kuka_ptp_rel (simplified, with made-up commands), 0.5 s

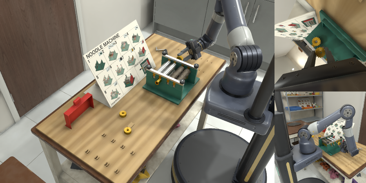R joints 52 67 95 60 89 -47, 394 -116 863, 40 90 -18, -48 4 -87, 33. Torso joints 505. Base. Camera 5 1105 1791, 35 -64 -69, -87 -49 1

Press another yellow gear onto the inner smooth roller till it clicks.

PTP_REL {A1 -0.13, A2 1.77, A3 -0.90, A4 -0.01, A5 -0.16, A6 0.32}
GRIP(0.0)
